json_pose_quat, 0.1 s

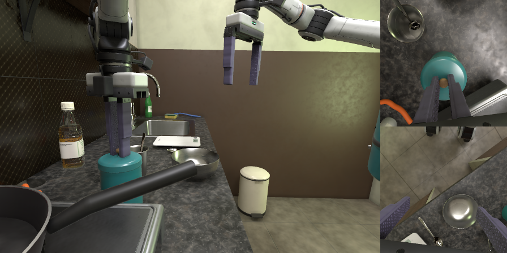R 440 8 298, 0 0 -100, 0 100 0, 128. L 530 348 138, 0 0 -100, -94 -34 -1, 17. Camera 125 527 281, 70 -68 -20, -70 -72 2
{"right": {"position": [0.440, 0.008, 0.298], "rotation": [0.000, 0.000, 1.000, 0.000], "gripper": 0.128}, "left": {"position": [0.530, 0.348, 0.138], "rotation": [0.003, -0.820, 0.573, 0.000], "gripper": 0.017}}

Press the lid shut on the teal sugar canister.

{"left": {"position": [0.530, 0.348, 0.127], "rotation": [0.004, -0.820, 0.573, -0.001], "gripper": 0.000}}
